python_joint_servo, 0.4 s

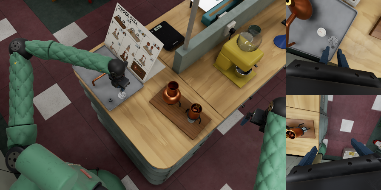R joints -10 119 26 88 119 -104 11, 639 -651 341, 0 0 -100, 0 -100 0, 110. L joints 114 35 -98 115 -70 87 -112, 641 38 108, 0 0 -100, -18 -98 0, 26. Torso joints 479. Camera 148 -387 1291, 39 22 -90, 47 -88 -1
right.servo_j([-0.173, 2.082, 0.457, 1.534, 2.077, -1.810, 0.189])
right.gripper.move(0.110)
left.servo_j([1.984, 0.612, -1.707, 2.009, -1.224, 1.522, -1.953])
left.gripper.move(0.026)
torso.move(0.479)

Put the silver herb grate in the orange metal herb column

right.servo_j([-0.173, 2.081, 0.456, 1.536, 2.076, -1.808, 0.190])
left.servo_j([1.961, 0.614, -1.735, 2.021, -1.259, 1.490, -1.950])
torso.move(0.481)
